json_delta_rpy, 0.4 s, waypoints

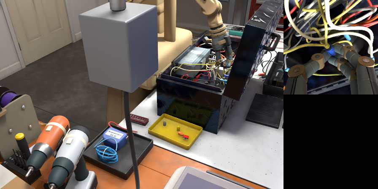R 14 427 146, -3 34 -94, -92 35 16, 0, tips 0 -7 122, 10 10 124, -10 1 122. Camera 991 669 647, -70 -46 -54, -52 85 -5

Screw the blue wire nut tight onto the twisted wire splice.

{"arm": {"position": {"x": -1.3, "y": -0.4, "z": 0.3}, "rotation": {"roll": -0.3, "pitch": -16.1, "yaw": -0.8}, "thumb": {"thumb_x": 0.0, "thumb_y": 3.9, "thumb_z": -1.7}, "index": {"index_x": 0.0, "index_y": -5.2, "index_z": -2.0}, "middle": {"middle_x": 0.0, "middle_y": -0.6, "middle_z": -0.9}}}
